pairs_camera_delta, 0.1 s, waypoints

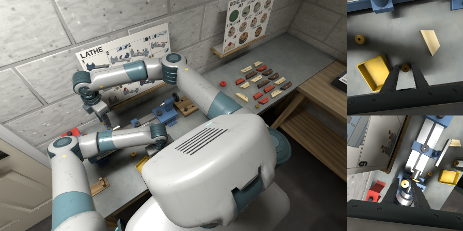R -330 31 865, -1 57 82, 76 54 -36, 38. L -66 224 949, -1 58 82, 83 -46 33, 39. Base. Camera 926, 1 -58 -82

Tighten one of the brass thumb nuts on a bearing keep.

R: position x=+0 y=+0 z=+0 rotation rx=+0.0 ry=+0.3 rz=+0.5 | L: position x=+0 y=+1 z=+0 rotation rx=+0.0 ry=-0.3 rz=-0.3 | base forward=+0 left=+0 turn_left=+0.0
